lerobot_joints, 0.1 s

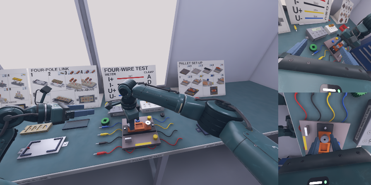R joints 84 -7 -84 69 82 -94 131, 447 117 67, 1 1 -100, 82 57 1, 35. L joints -10 43 34 130 -94 69 -5, 415 311 165, 72 -56 -40, -48 -83 28, 110. Torso joints 247. Base. Camera 118 15 459, 85 14 -51, 17 -99 0
{"right_j1.pos": 84.2, "right_j2.pos": -7.2, "right_j3.pos": -83.6, "right_j4.pos": 69.4, "right_j5.pos": 81.7, "right_j6.pos": -94.1, "right_j7.pos": 131.1, "right_grip.pos": 32, "left_j1.pos": -10.0, "left_j2.pos": 43.1, "left_j3.pos": 34.3, "left_j4.pos": 130.0, "left_j5.pos": -93.6, "left_j6.pos": 69.1, "left_j7.pos": -5.0, "left_grip.pos": 100, "t1.pos": 247.5, "forward.pos": 0.0, "left.pos": 0.0, "turn_left.pos": 0.0}

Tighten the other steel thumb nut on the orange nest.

{"right_j1.pos": 85.3, "right_j2.pos": -7.5, "right_j3.pos": -84.9, "right_j4.pos": 68.7, "right_j5.pos": 83.2, "right_j6.pos": -93.4, "right_j7.pos": 103.0, "right_grip.pos": 32, "left_j1.pos": -10.0, "left_j2.pos": 43.1, "left_j3.pos": 34.4, "left_j4.pos": 130.0, "left_j5.pos": -93.6, "left_j6.pos": 69.2, "left_j7.pos": -4.9, "left_grip.pos": 100, "t1.pos": 246.8, "forward.pos": -0.2, "left.pos": 0.0, "turn_left.pos": 0.0}
